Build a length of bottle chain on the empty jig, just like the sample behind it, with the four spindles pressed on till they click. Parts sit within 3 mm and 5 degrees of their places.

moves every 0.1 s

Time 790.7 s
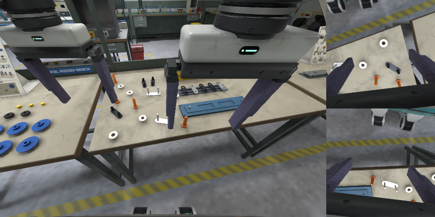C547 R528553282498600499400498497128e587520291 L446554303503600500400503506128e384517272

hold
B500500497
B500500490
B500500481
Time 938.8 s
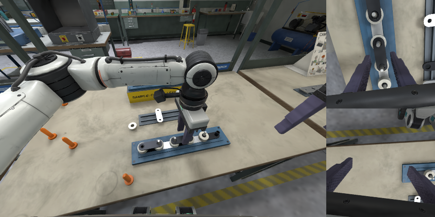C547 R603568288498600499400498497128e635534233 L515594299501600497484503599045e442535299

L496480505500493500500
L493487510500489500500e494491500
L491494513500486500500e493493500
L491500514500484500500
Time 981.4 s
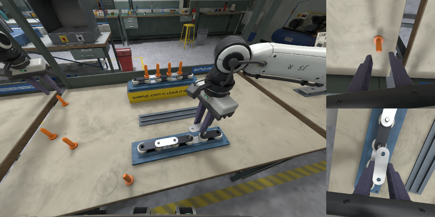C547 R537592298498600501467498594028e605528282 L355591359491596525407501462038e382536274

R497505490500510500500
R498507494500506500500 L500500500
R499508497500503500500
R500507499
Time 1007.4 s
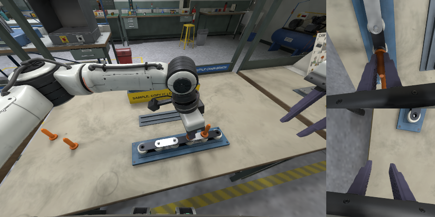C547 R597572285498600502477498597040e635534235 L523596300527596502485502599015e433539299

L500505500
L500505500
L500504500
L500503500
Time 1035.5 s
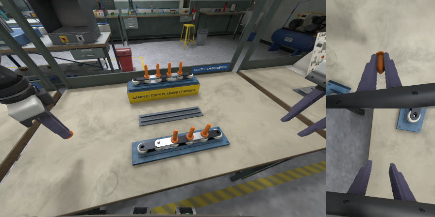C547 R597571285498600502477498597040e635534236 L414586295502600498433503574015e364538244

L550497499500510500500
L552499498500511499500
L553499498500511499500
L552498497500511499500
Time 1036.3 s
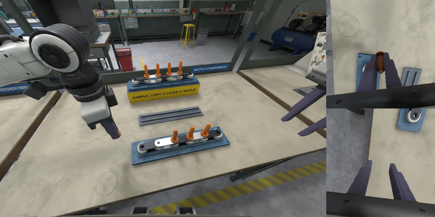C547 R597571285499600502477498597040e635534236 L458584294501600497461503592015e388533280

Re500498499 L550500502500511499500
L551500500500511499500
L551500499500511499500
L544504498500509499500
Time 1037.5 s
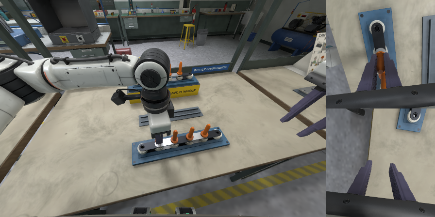C547 R597572285498600502477498597040e635534235 L492593294502600497485503599015e419536296

L499502500
hold
hold
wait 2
L499501501
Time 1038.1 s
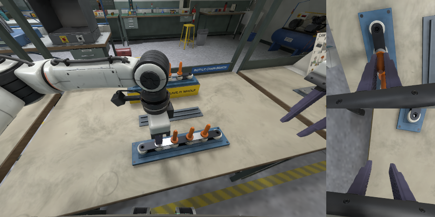C547 R597572285498600502477498597040e635534235 L492594294502600497485503599015e419536296

L499503501
L500504500
L500504500
L501504500
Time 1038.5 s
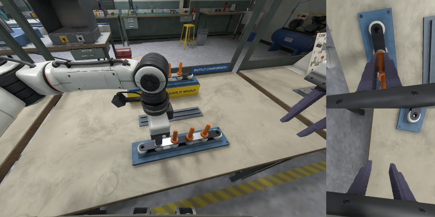C547 R597572285498600502477498597040e635534236 L492595294502600497485503599015e419537296

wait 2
L500500501
hold
L500501501
L500502501
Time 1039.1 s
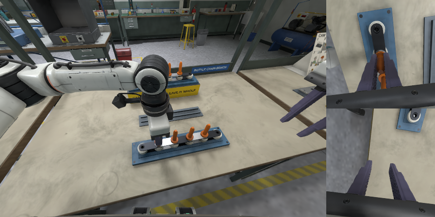C547 R597572285498600502477498597040e635534236 L492596294502600497485503599015e419537296

L500504501
L500505501
L500505500
L500504501
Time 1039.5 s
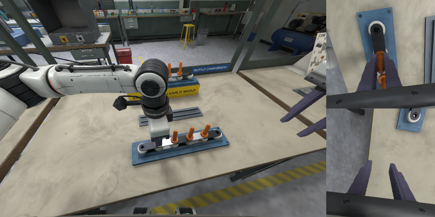C547 R597572285498600502477498597040e635534235 L492598294502600497485503599015e419538296

L499504501
L500504501
L500505501
L500505502
L499507502
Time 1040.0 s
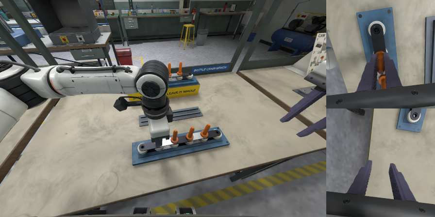C547 R597572285498600502477498597040e635534236 L492598294501600497485503599015e419539297

L499508502
L500509502
L500510502
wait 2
L500508501
L500506501
L500505501
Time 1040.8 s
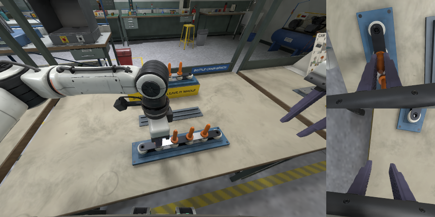C547 R597572285498600502477498597040e635535236 L492598294501600497485503599015e419539297

L501503501500500500500
L501501501
L501499501
L500497501
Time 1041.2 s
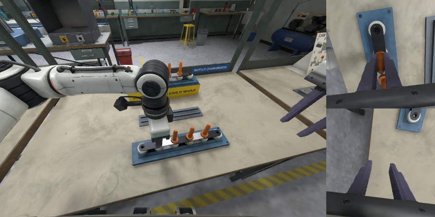C547 R597572285498600502477498597040e635534236 L492598294501600497485503599015e419538296

L500496501
L500495501
hold
hold
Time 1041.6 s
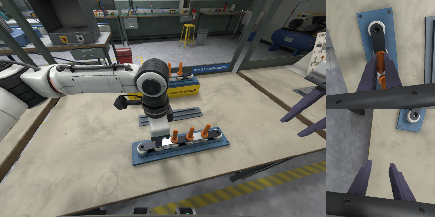C547 R597572285498600502477498597040e635534235 L492598294501600496485504599015e419538296

hold
L500499501
L500502500
L500505500
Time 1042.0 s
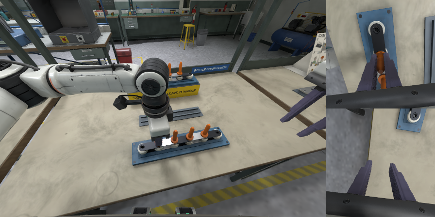C547 R597572285498600502477498597040e635534236 L492597294501600497485503599015e419538296

L500506500
hold
hold
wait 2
L500502501500500500525
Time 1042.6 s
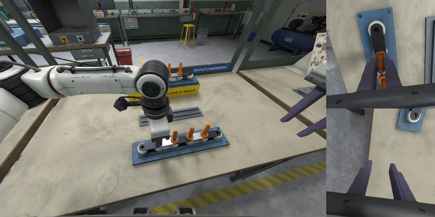C547 R597572285498600502477498597040e635534236 L492598294501600497485503599015e419539296

hold
hold
L500502499
hold
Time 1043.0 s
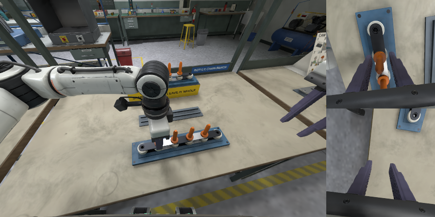C547 R597572285498600502477498597040e635534235 L492599294501600497485503599040e419539296

hold
hold
hold
L499497500
L497493500
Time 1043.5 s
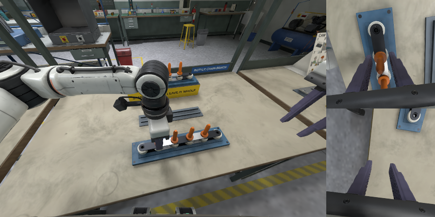C547 R597572285498600502477498597040e635534235 L491598294501600497485503599040e419539296

L493486499
L490482498
L485479497
L480478496500500500504
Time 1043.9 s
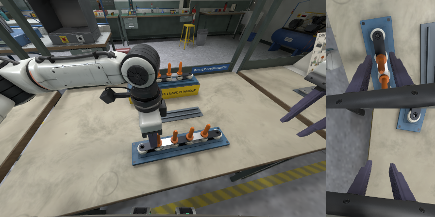C547 R597572285498600502477498597040e635534235 L486590293501600497485503599040e414535295

L473480496500499500500
L468482497500497500500e470490486
L462485499499494501500e465492482
L457488500499492501504e462496478
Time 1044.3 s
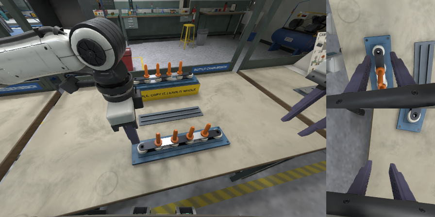C547 R597571285498600502477498597040e635534236 L471581292502600497479503598048e401530289

L454490501500491500500
L452491502500490501505
L452492503499489501500
L452491504499489501504
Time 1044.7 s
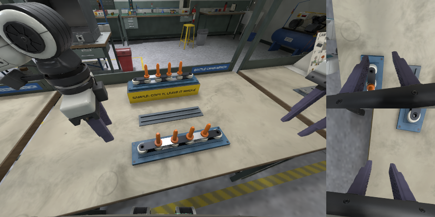C547 R597571285498600502477498597040e635534236 L450577293502600498464503593057e383531275

L452491504500489501500
L452491505500489501504
L452491505500489501500
L451491505500489501504
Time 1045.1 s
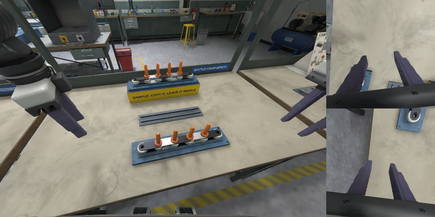C547 R597571285498600502477498597040e635534236 L429573294503600498448503586065e371533260

L452491505500489501500
L455492506500490500504
L459493506500491500500e491499477
L464494504500491501500
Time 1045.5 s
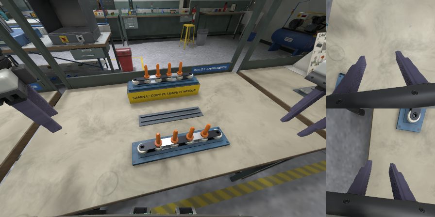C547 R597572285498600502477498597040e635535235 L410570296504600498436504577069e365535247

L475496501500494501500
L485498500500497501500
L493499500500498501500
hold
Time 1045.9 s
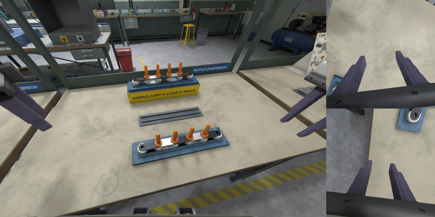C547 R597572285498600502477498597040e635534235 L404570296503600498432503573069e364535243

hold
L500500500
hold
hold
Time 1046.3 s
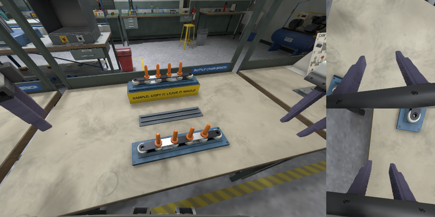C547 R597572285498600502477498597040e635534235 L404570296503600498432503573069e364535243

hold
hold
hold
hold
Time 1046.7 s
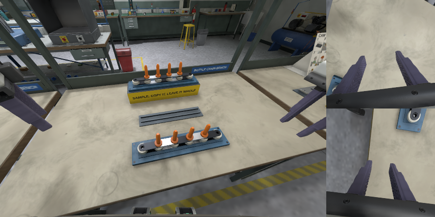C547 R597572285498600502477498597040e635534235 L404570296503600498432503573069e364535243

done
